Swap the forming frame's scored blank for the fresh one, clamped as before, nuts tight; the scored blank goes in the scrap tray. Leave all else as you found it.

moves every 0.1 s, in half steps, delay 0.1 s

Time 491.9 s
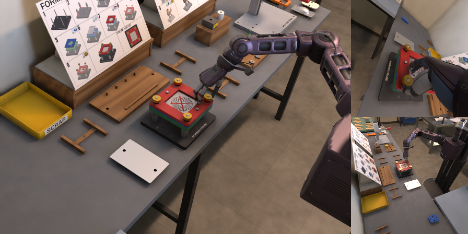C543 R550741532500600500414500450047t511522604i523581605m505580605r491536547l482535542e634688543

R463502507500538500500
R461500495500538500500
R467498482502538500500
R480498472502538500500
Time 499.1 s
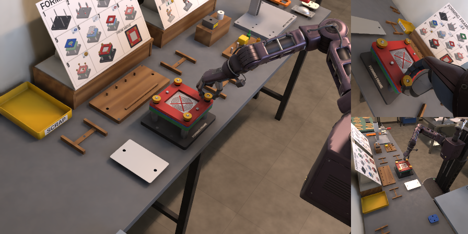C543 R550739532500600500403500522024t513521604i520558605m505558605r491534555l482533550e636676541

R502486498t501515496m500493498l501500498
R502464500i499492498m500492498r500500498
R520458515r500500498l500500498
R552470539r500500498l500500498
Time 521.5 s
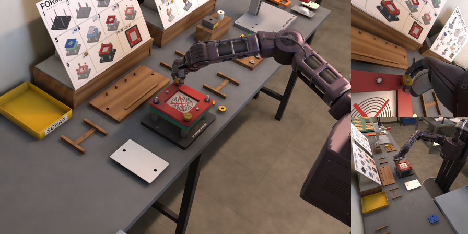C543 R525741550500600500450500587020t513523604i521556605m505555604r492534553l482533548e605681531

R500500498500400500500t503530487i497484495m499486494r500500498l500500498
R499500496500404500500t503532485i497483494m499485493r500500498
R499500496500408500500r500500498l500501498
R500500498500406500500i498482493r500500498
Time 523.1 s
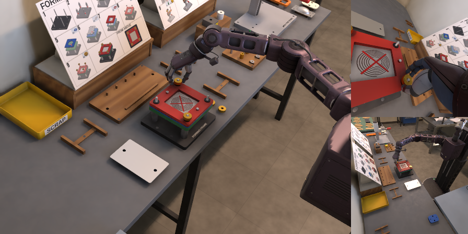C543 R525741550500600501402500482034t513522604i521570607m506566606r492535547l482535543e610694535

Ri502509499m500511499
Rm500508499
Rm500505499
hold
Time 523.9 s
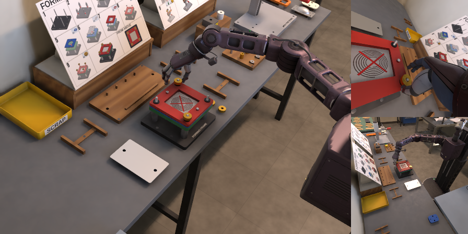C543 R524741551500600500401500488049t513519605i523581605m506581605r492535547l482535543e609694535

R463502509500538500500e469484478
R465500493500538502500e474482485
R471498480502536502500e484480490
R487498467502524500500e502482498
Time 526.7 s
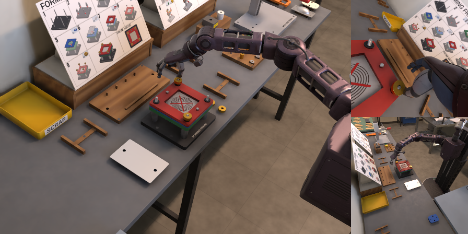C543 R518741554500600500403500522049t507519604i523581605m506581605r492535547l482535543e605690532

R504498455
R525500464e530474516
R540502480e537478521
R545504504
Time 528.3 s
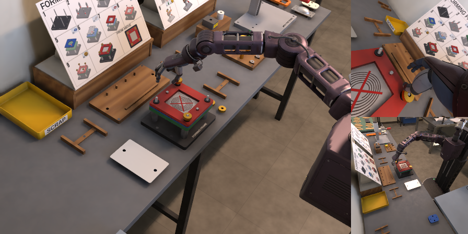C543 R518740547500600500402500522041t514528603i523581605m506581605r492535547l482535543e606687532

R533500522
R515500532
R495500535
R475500526
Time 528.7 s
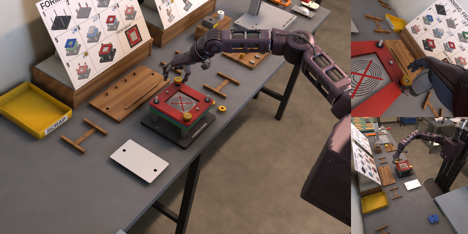C543 R524740553500600500403500522049t512519605i523581605m506581605r492535547l482535543e611686535

R463500511
R460500491
R468500474
R487498465502500500500i499500500
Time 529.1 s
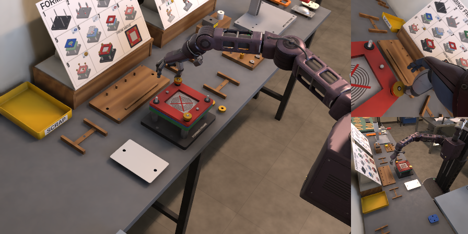C543 R516740553500600500402500522044t509525603i523581605m506581605r492535547l482535543e603689531

R509498460
R528500470
R540500484e543480522
R541498506e537482519
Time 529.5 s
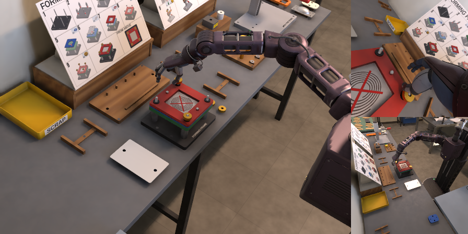C543 R519740547500600501402500522042t515526603i522581605m506581605r492535547l482535543e606687532

R533494518e528490514
R518494516
hold
R502498500
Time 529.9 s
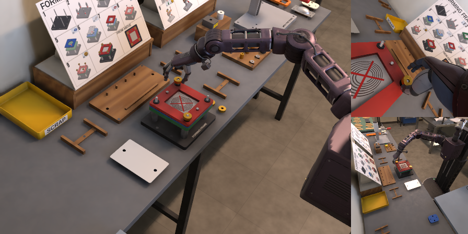C543 R524739550500600500402500522047t513522604i522581605m506581605r492535547l482535543e612684535

hold
hold
hold
hold
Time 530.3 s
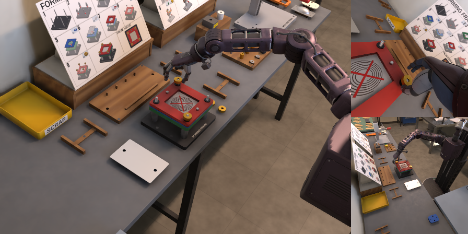C543 R524739550500600500402500522047t513521604i522581605m506581605r492535547l482535543e612684535

Rt500497500i498489500m499488500r500498508l500497507
hold
Rt500497500i498489500m499488500
Rt500497500i499489500m500488500l500500502
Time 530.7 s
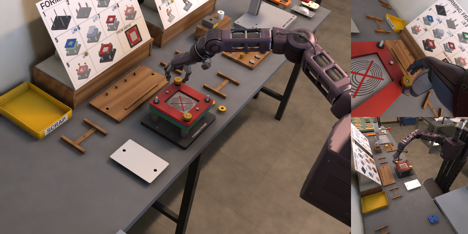C543 R524739550500600500402500522038t512519604i520570606m505569605r492533555l482532549e612684535

Rt500497500i500488500m500488500
Ri500488500m500488500
Rt500501500i500499500m500500499
Rt501510499i500498499m500499499r500501499l500500499
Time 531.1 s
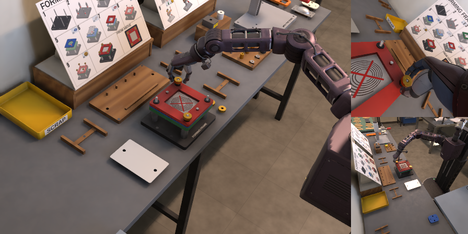C543 R524739550500600500402500522028t512516604i520557606m505557605r492533555l482533550e612684535

Rt500509500i500495499m500500501r500501500l500501500
Rt500502499i500495499m500497500
Rt501507498i499493499m500494499r500500498l500500499
Rt502514496i499491498m500492497l500500498
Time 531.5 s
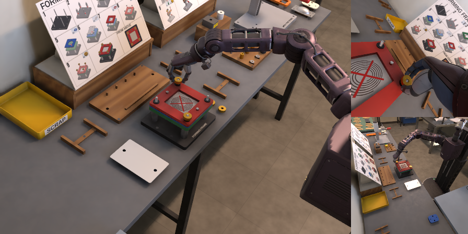C543 R524739550500600500402500522023t512521604i520556605m505556605r492534555l482533550e612684535

Rt502515496
Rt502517495i499490497m499492497r499500498l501500498
R499494496r499500498l501501498
R499488496r500500498
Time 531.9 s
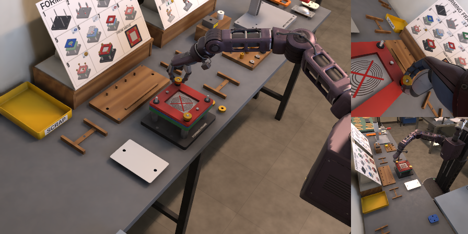C543 R524739550501600500402500522020t513522604i521555605m505555605r491534552l482533547e612684535

R500482498r500500498l500500498
R502480498
R502484498r500500498l500500498
hold
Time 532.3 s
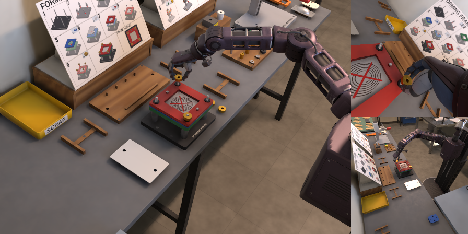C543 R524736550500600500402500522020t513522604i521555605m504555605r492534550l482534545e613683535

hold
R500498498i498489497r500501499l500501499
hold
hold
hold
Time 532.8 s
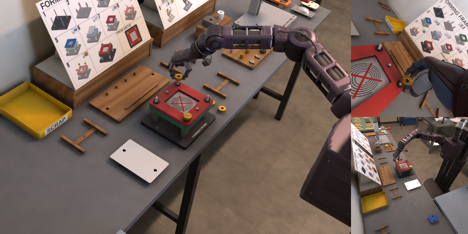C543 R524736550500600500402500522020t513522604i521554605m504555605r492535548l482535543e612683535

R504496497m501493498r500501499l500500499
R514486502
R530478512
R558482526
R582494537
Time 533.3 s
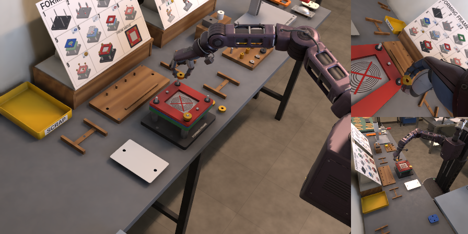C543 R528734552500600501402500522020t513522604i521554605m506555605r492536547l482535543e618681538

R590518540
R582542535e572520522
R556574525e544528514
R530592512
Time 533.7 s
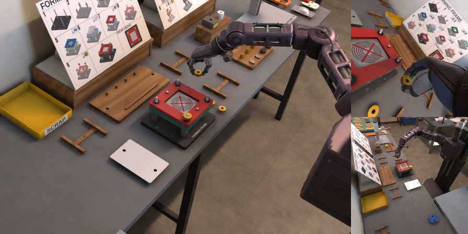C543 R543737559500600501402500522020t513522604i521554605m506555605r492536547l482535543e631684542

R510604503
R504600499
R502582498
R500558498
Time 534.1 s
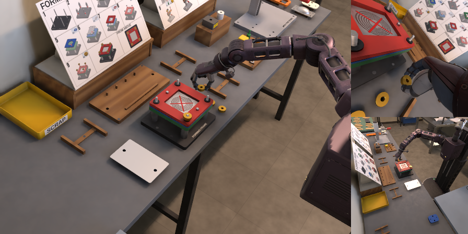C543 R547759561501600500402501522020t513522604i521554605m506555605r492536547l482535543e631694543

R499530496
hold
hold
hold
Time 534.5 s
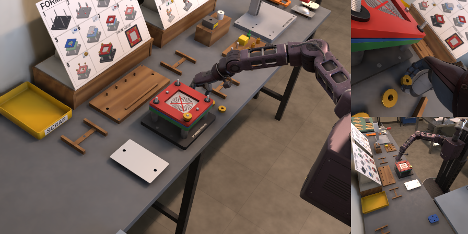C543 R547765561501600500402500522020t513522604i521554605m506555605r492536547l482535543e630696543

hold
R500498498t502508498i498494498m500496498
Rt500499500i500499500m500499500
Rt500498500i500502500m500502500
Rt500497500i500504500m500505500
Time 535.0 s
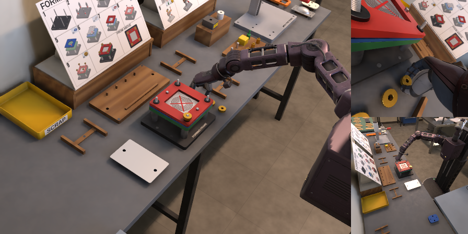C543 R547765561500600500402500522023t513520604i521555606m506555605r492536547l482535543e630696543

Rt500493500i500511500m500510500r500500501l500500501
Rt500493500i499510500r500497503l501499504
Rt500497500i499506500r500499505l500499503
Ri499501500m500501500r500499503l501498503
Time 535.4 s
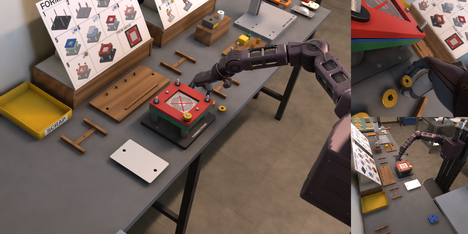C543 R547765561500600500402500522039t513513604i520565606m506564605r492534549l482534545e630696543

R502482498r500500502l500499503e502488502
R500454498i500499500r500500502l500499503e508474501
R500424498l500500502e514462502
R501406496r500500502e516458502
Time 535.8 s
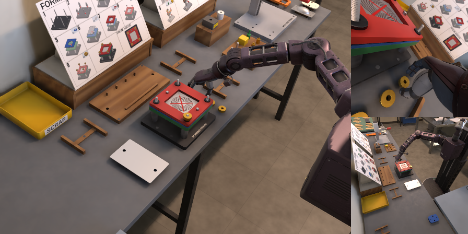C543 R547760561500600501402500522038t513514604i520565606m506565605r492534553l482533548e632692543

R499396490l501500501e516454500
R495396480r500500502e512452496
R488410457500506500500l500500501
R482440428500518500500
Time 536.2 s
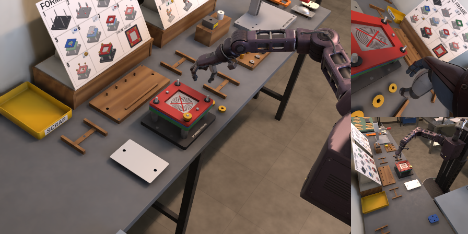C543 R547739559500600501403500522038t513514604i520565606m506565605r492534555l482532550e634682542

R475466407500526500500
R472486397500528500500
R471498395500526500500
R471500395500526500500e444474477
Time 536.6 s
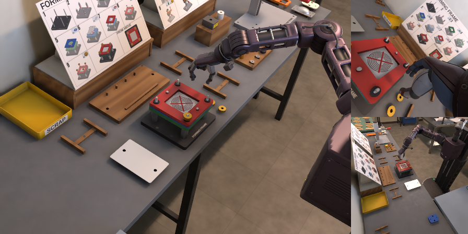C543 R542733540500600501408500538038t513514604i520565606m506565605r492534555l482533550e628676539

R473500395500526500500e435474471
R473500393498526500500e429478465
R471502393498526500500e424484460
R472508397500526500500e419488453
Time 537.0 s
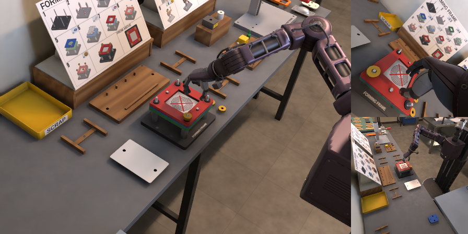C543 R536734520500600501416500554038t513514604i520565606m506565605r492534555l482533550e614671533

R479522418500522500500
R489538453
R498538484
R502522498
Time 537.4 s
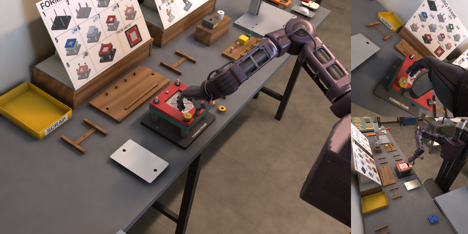C543 R532738506500600501423500564038t513514604i520565606m506565605r492534555l482533550e604672527

hold
hold
hold
Rt500505501i500494500m500494500
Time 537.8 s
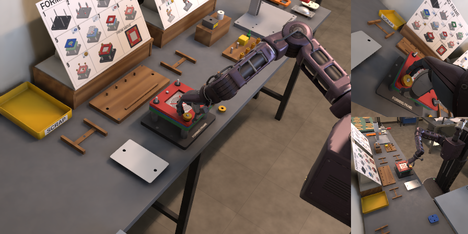C543 R532741506500600500423500564038t513514604i520565606m506565605r492534555l482533550e604674528

Rt500510501m500490500
Ri500494500m500495500
Rt500505500i500494500m500495500
Rt500505498i500496499m499497499
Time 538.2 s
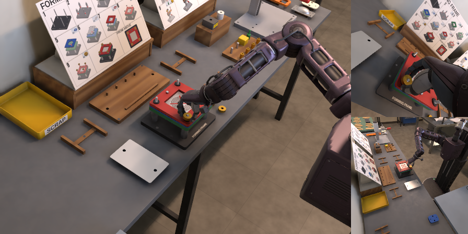C543 R532741506500600500423500564024t513522605i520558606m506558606r492534555l482533550e604674528

Rt501514495i499493498m499492497r500500498l500500498
Rt502522492i498490497m499489495l501500498
Rt502525491i498489496m500488495r500500497
R500498498500494500500i498488496m500487495l501501498
R500498498500462500500r500500498
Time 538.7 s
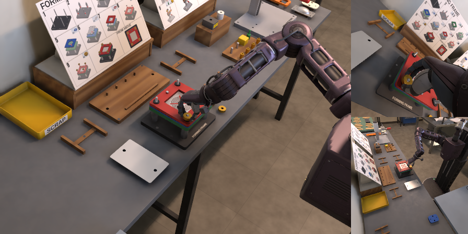C543 R532741506500600500422500563020t513523604i520556605m505556605r492534552l483533548e604674528

R500498498500426500500t503525491r500500498l500500498e545504530
R500498498500404500500r500500498l500500498
R502498498500400500500t503527489i499487496r500500498
R500500498500406500500t502530487i498486495m500486494r500500498l500500498
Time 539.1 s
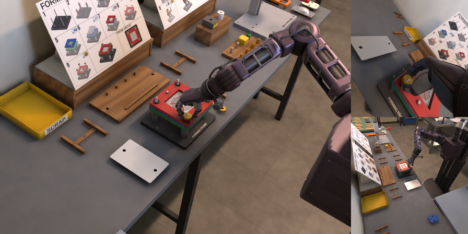C543 R532741507501600500400501509020t514524604i520556605m505556605r492534550l482533545e612675533

R500498498500412500500t503532485i498484495m500484493r499500498
R497498496500414500500t503533484i497483494r499501498l500501499
R498498498500410500500t503532485l500501499e498576512
R499498496498424502500t502529487i498486495m499486494
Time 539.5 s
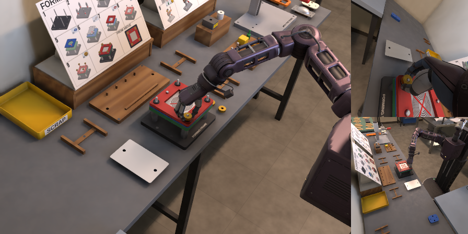C543 R532741507501600501413501451019t514523604i520555605m506555605r491534548l482534544e614684536

R501500496498456502500t501526489i499488496m499489495r500501499l500501499
Rt499522491i499490497m499490496
Rt499520493i498491498m500491497r500501499
R499498496t499519494i498492498m500492497
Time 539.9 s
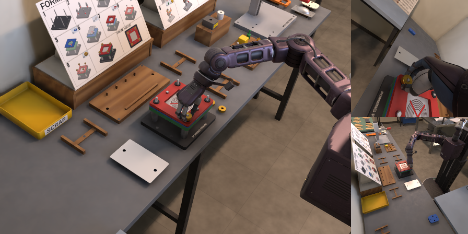C543 R532741507500600500424500435020t513523604i520555605m505555605r491535547l482535543e613689536

Rt500521493i498491498m500491497
Rt500504499i500504500m500503500l501500500
Rt500501500i501512501m501510501
Rt500501500i501515501m502512502
Rt500501500i501515501m502513502
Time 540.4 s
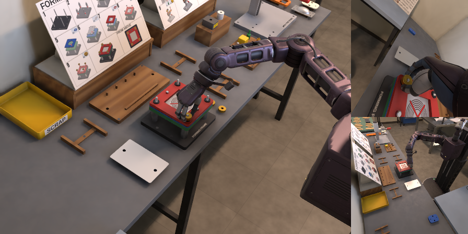C543 R532741507500600500424500435028t513522605i520563606m506561606r491536547l482535543e613689536

Ri501515499m501512500
Ri501510499m500510499
Ri501505499m500509498
hold
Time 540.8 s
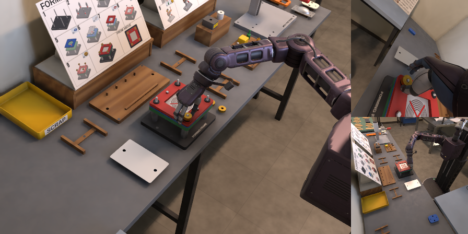C543 R532741507500600500424500435045t514521605i522580606m507576606r492536547l482535543e613689536

hold
hold
R486502504500514500500
R473504508500528500500
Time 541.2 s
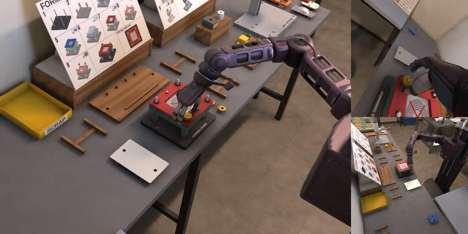C543 R532741507500600500423500436047t514521605i522580605m507580605r492536547l482535543e612689536

R464502501500536500500
R462500489500538500500e475472483
R468500476502540500500
R484500470502538500500
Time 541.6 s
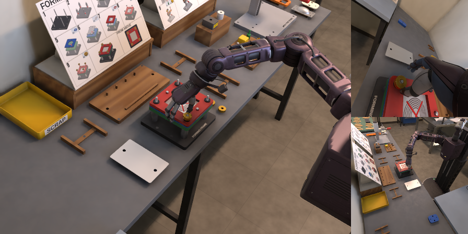C543 R525741507500600500410500457051t509516605i522580605m507580605r492536547l482535543e608684533

R504496467500538502500
R522498471500538502500
R536500483500538500500
R541502502500540500500e521468503
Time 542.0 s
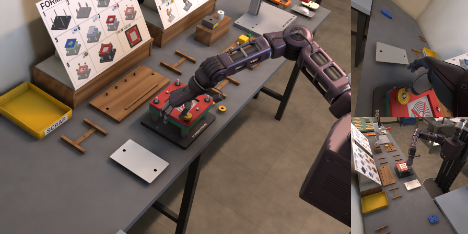C543 R526741502500600500402500481037t510531602i522580605m507580605r492536547l482535543e608676532

R535502521500540500500
R525500533500538500500
R509500537500538500500
R493500539500536500500
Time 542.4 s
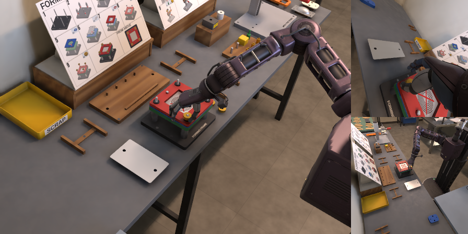C543 R532741505500600500400500504043t518525604i522580605m507580605r492536547l482535543e612674533

R474500530502524500500
R462500515502512500500
R459500494
R466498476
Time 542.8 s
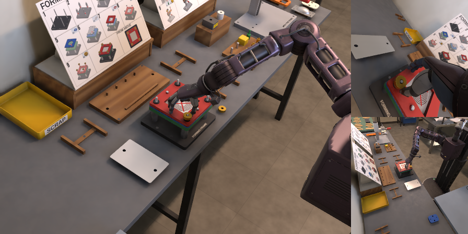C543 R527741512500600500402500522051t509516605i522580605m507580605r492536547l482535543e608675531

R485498462e477492483
R504498455
R525498462
R539500476
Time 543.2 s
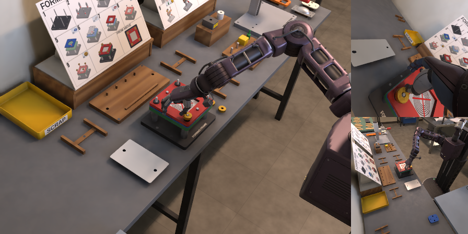C543 R524741505500600500402500522036t510531602i522580605m507580605r492536547l482535543e605673529

R543502502
R536502523
R517502534
R497500537
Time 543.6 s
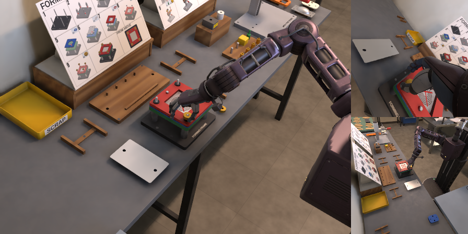C543 R532741506500600500402500522045t518522605i522580605m507580605r492536547l482535543e611673532

R476500530
R462500517
R459498496e469500482
R464498477e467496478
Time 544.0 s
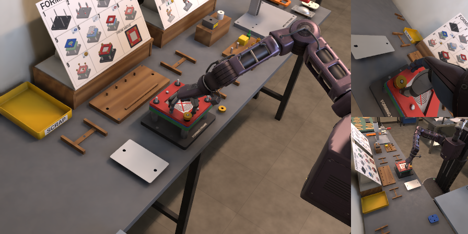C543 R529741511500600500403500522052t511515605i522580605m507580605r492536547l482535543e610674532

R483498462
R504498455
R525498462
R541500478
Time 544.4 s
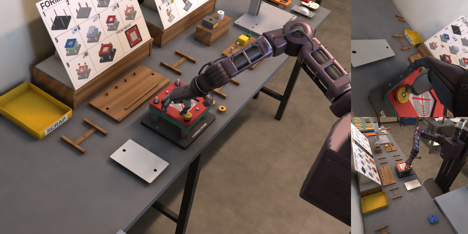C543 R524740505500600500402500522037t510531602i522580605m507580605r492536547l482535543e605673529

R543502502
R535502521
R515502534
R495500537
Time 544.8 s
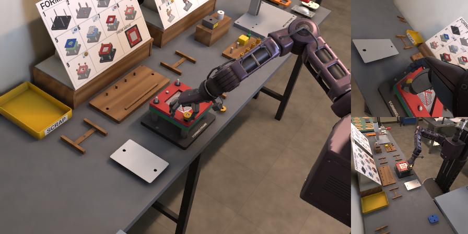C543 R532740506500600500402500522045t518522605i522580605m507580605r492536547l482535543e611673532

R476500530
R462500515e478500487
R459498494
R464498477
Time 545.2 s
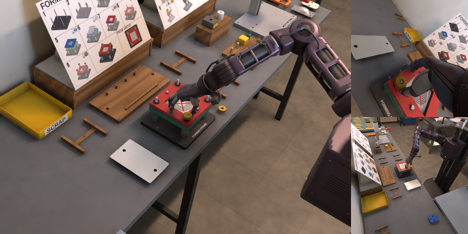C543 R527741511500600500403500522052t509516605i522580605m507580605r492536547l482535543e608673530

R485498464
R504498459
R527498464
R540500480
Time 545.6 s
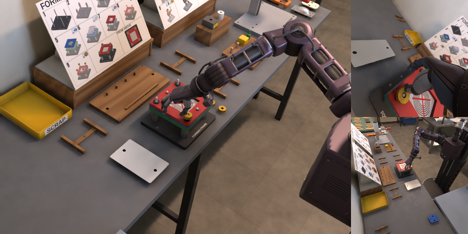C543 R524740506500600500402500522040t511528603i522580605m507580605r492536547l482535543e605673528

R541500504
R531500520
R512498529e522496511
R494498533e508494503
